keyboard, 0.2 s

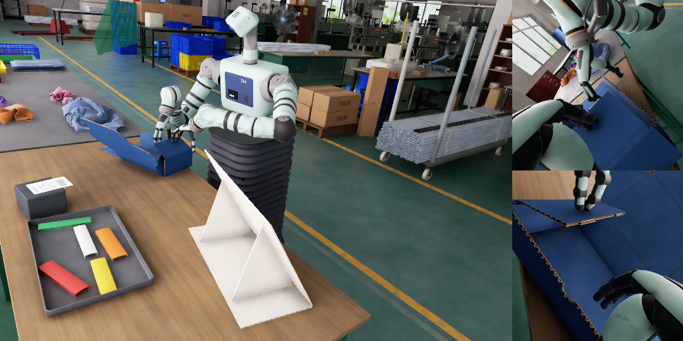R -351 590 1573, 7 99 14, -39 16 -91, 60, tips 13 3 104, 18 75 105, 3 75 105. L -241 550 1436, -14 98 10, 83 17 -52, 81, tips 12 11 103, 18 -87 105, 3 -89 106. Base. Camera 1462, 4 40 91, 100 -10 0

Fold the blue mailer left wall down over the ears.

R> a8 r15 w1 k3 q7 x1 L> middle 0 -1 -1
